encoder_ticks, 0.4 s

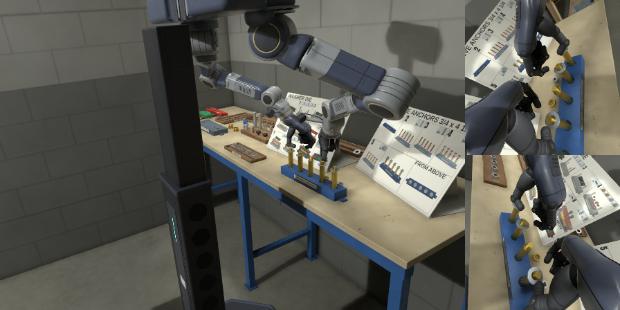R joints 50 61 -121 101 43 -35 24, 389 -60 126, -8 2 -100, 64 76 -3, 21, tips 17 22 107, 17 72 108, 6 43 74, -10 40 66, -22 40 60. L joints 55 57 -120 102 39 -36 13, 392 66 127, 3 1 -100, -57 82 -1, 21, tips 17 -22 106, 17 -72 108, 6 -44 74, -10 -40 66, -21 -39 59. Torso joints 807. Base. Camera -409 -905 595, 43 83 -35, 87 -48 -8
2620,2742,670,3192,2536,1653,2317,21,17,22,107,17,72,108,6,43,74,-10,40,66,-22,40,60,2677,2692,678,3210,2490,1639,2199,21,17,-22,106,17,-72,108,6,-44,74,-10,-40,66,-21,-39,59,807,0,0,2048

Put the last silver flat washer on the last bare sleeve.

2620,2745,672,3197,2540,1650,2317,21,17,22,107,16,72,108,6,44,74,-10,40,66,-21,39,60,2677,2696,681,3214,2494,1636,2199,21,17,-22,107,17,-72,108,6,-44,74,-10,-40,66,-21,-39,59,807,0,0,2048
